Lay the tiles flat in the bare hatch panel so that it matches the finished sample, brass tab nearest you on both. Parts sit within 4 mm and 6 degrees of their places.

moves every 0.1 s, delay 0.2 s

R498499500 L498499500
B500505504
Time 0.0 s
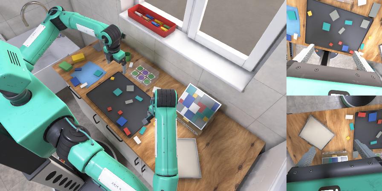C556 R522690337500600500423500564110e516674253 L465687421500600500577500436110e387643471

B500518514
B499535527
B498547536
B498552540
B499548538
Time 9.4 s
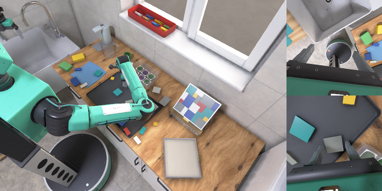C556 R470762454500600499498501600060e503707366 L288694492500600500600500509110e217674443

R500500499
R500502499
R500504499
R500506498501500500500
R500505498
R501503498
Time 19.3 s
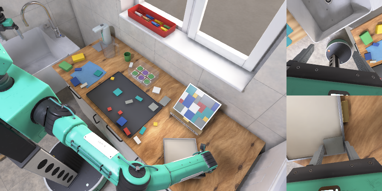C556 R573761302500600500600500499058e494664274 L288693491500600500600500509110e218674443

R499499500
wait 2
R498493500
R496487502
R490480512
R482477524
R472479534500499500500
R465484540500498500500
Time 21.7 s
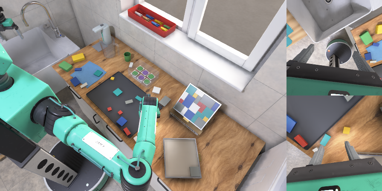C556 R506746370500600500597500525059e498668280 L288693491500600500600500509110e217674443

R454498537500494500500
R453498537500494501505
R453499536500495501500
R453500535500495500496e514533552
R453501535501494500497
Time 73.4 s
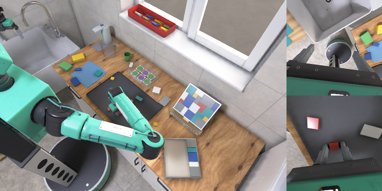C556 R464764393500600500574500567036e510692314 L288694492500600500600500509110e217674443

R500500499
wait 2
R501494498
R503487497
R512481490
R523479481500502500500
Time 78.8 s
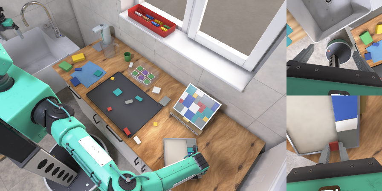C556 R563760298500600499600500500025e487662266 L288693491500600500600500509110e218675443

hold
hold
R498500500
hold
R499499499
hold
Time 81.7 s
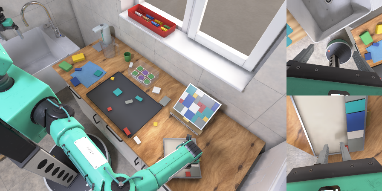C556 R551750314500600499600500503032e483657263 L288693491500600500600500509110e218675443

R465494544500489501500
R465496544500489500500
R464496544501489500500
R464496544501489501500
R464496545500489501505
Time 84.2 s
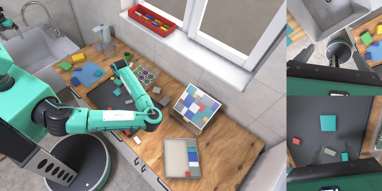C556 R466748434500600499553501585059e509698356 L288694492500600500600500509110e218675443

R482504551501489500500
R486506553501489500500
R493508554501489500500
R501510554501490500500
R512511552501492500500
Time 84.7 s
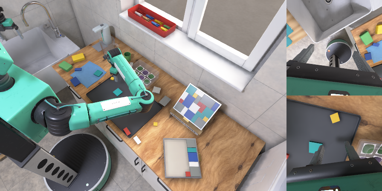C556 R457750462500600499535501594059e498700382 L288694492500600500600500509110e218675443

R521511548501495500500
R526510541
R527510533
R522507522501500500500
R515504512
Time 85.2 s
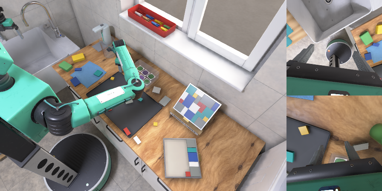C556 R464756487500600499525501597059e487699398 L288694492500600500600500509110e218675443

R508501504
R504500500
hold
hold
hold
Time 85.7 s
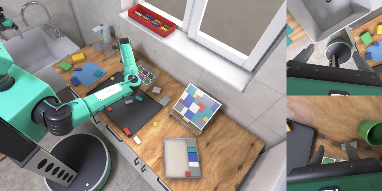C556 R469758492500600500525500597059e485699400 L288694492500600500600500509110e217675443

hold
hold
R501499498
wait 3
R503499501
R506499504500499500500
R510500510500498500500
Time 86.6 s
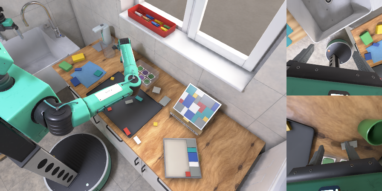C556 R470758492500600500525500597059e485699400 L288694492500600500600500509110e217675443

R513502515500498500500
R514504517500498500500
R513506516501497500500
R509507511
R506506505501499499500
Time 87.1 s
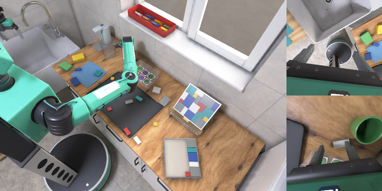C556 R475760499499600499522501597059e479697407 L288694492500600500600500509110e217675443

hold
R501500499
R500499499500500500500
hold
hold
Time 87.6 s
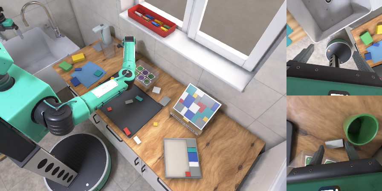C556 R477762502500600500521500598059e477698409 L288694492500600500600500509110e217675443

R500501498
R500503498500499500500
R500505498
R500505499
R500504499
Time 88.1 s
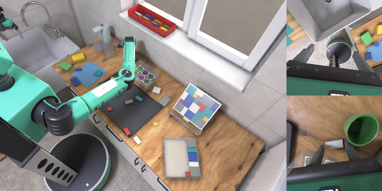C556 R477763502500600500520500598059e476698409 L288694492500600500600500509110e217675443

R500502498
hold
hold
R500499499
R500499499500500500487
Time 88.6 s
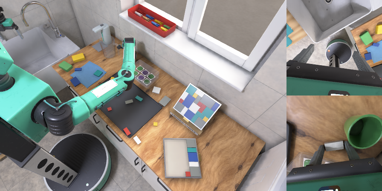C556 R477765502500600500520500598059e476699409 L288694492500600500600500509110e217675443

hold
hold
hold
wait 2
R498495495
R495490491
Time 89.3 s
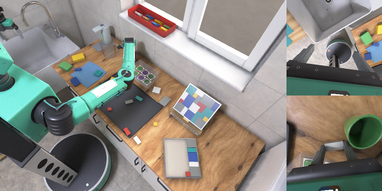C556 R477765502500600499520501598051e476699409 L288694492500600500600500509110e217675443

R487485482
R479483473
R473483462500502500500
R471483455500504501500
R474484449500507501500
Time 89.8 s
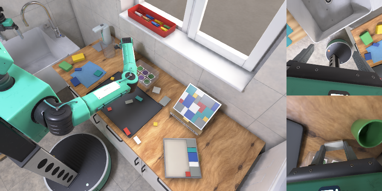C556 R471759494501600500520500598051e486698400 L288694492500600500600500509110e217675443

R481486446499509501500
R489488442499511501500
R495489440499512501500
R503490440499512501500
R508491442499512501500
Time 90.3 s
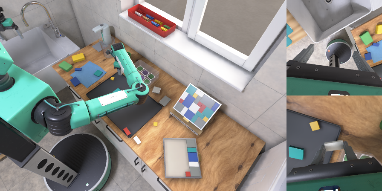C556 R461752467500600501534499594051e500699379 L288694492500600499600500509110e217675443

R514492442499512500500
R518493442499511500500
R521495443499511501500
R522496445499512501500
R524496446500512500500
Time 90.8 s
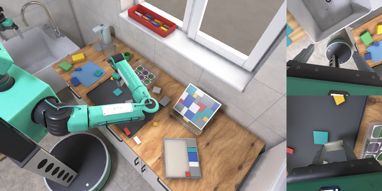C556 R466748438500600500552500585051e510697352 L288694492500600500600500509110e217675443

R526496446500512500500
R528496447500511500500
R529496447499511500500
R529497448499511500500
R529497448500512500500
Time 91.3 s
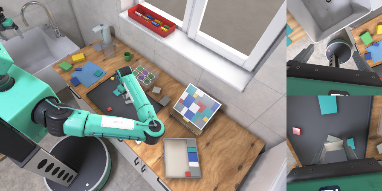C556 R480746411500600500569500572051e512690320 L288694491500600500600500509110e218675443

R529497449500512500500
R530497450500512500500
R530498451499511500500
R531498450499511500500
R531498450500511500500
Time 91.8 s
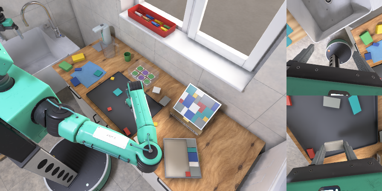C556 R495745385500600500583500556051e504677290 L288693491500600500600500509110e218675443

R532499451500512500500
R532500451500512500500
R532500452500511500500
R532500451500511499500e476482474
R532501451499511499500
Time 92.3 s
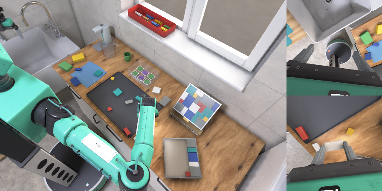C556 R512745359500600500592500538051e491663271 L288693491500600500600500509110e218675443

R532502451500511500500
R532503450500511500500
R532502451500512500500
R532503452499512499500e488495490
R532504453500511499500
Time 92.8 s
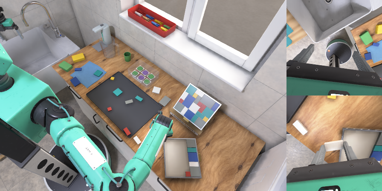C556 R528746334500600500598500519051e481655262 L288693491500600500600500509110e218674443

R532505452500510499500
R532507452500508500500
R531510454499506500500
R527514460e504508502
R521518468
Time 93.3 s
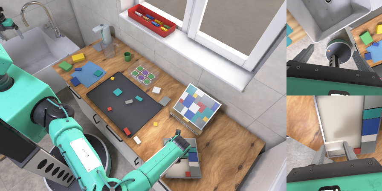C556 R546749310500600500600500501051e479655260 L288693491500600500600500509110e218674443

R512518480
R504514491
R500507498
hold
hold
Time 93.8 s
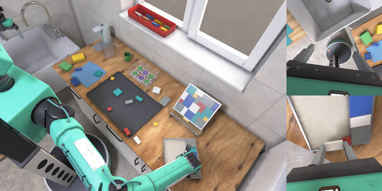C556 R553758298500600499600500500051e481658261 L288693491500600500600500509110e218675444

hold
hold
R499499499501500500500
R499500500
R498502500
R497503500
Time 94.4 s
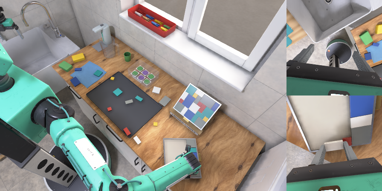C556 R553758298500600500600500500051e481658261 L288693491500600500600500509110e218675444

R498503499
R499502499
R499501499
hold
R499500499
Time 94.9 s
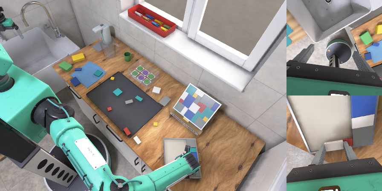C556 R553760298500600500600500500051e481658262 L288693491500600500600500509110e218675444

R500500499
R501500499
hold
hold
hold
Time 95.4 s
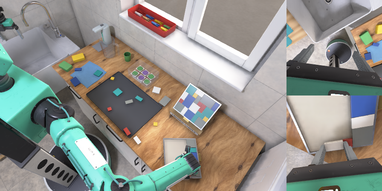C556 R553760298500600500600500500051e482658262 L288693491500600500600500509110e218675444

hold
hold
R498498500
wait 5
R500500499
hold
hold
R499499499
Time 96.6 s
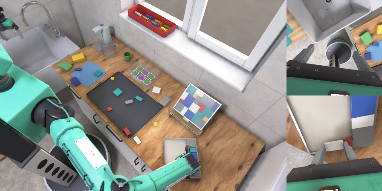C556 R553760298500600500600500500051e482658262 L288693491500600500600500509110e218675444

hold
hold
R499499499500500500514
R499499499500500500507
hold
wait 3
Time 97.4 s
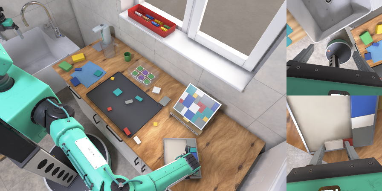C556 R553760298500600500600500500058e482658262 L288693491500600500600500509110e218675444

R499493500
R497487503
R490483513
R482482526
R473483536500501500500e495495496
R468486542500502500500e496497497
R465491545501504500500e499498500
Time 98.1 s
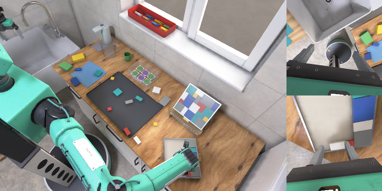C556 R548754306500600500600500500058e479655260 L288693491500600500600500509110e218674443

R464495544501505500500e502500502
R463495544501507500500e504501503
R463495544501507501503
R463496543501507501500
R463496542502507500504
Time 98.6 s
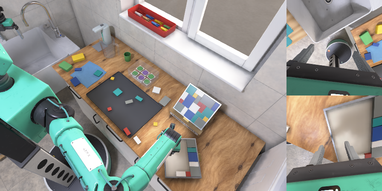C556 R530750329501600500600500491058e481655261 L288693491500600500600500509110e218674443

R461497542502507500500
R461498541501507500500
R460498541501507500500e518517516
R460497541501507501505
R459497541502507501500
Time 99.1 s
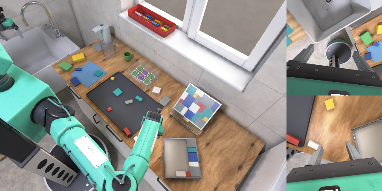C556 R511748351501600502598500478064e488660268 L288693491500600500600500509110e218675443

R459498540501507500503
R458498539501507500500
R458498539501507500500
R457498539501507500500
R457499539501507500505
